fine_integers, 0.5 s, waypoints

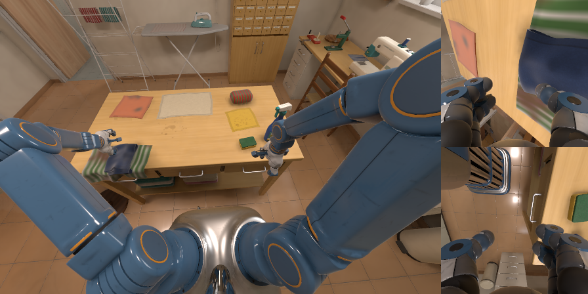R 328 -231 1052, 0 0 -100, 100 0 0, 56, tips 0 -40 116, 15 39 118, -15 39 118. L 553 541 972, 58 13 -80, -79 -16 -60, 59, tips 0 41 116, 15 -40 117, -15 -40 117. Camera 51 -5 1613, 56 -4 -83, -7 -100 0
32815,-23087,105193,-22180,-22240,-21,5637,0,-4023,11617,1526,3871,11755,-1531,3877,11763,55335,54106,97191,-20105,16282,-5290,5887,0,4149,11579,1515,-4004,11741,-1513,-3992,11699

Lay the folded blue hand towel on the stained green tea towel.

32834,-23105,105159,-22180,-22238,-25,5622,0,-3958,11610,1525,3882,11748,-1531,3888,11757,46917,53449,98806,-19061,19061,-5416,5966,0,4143,11576,1515,-4069,11705,-1513,-4047,11691
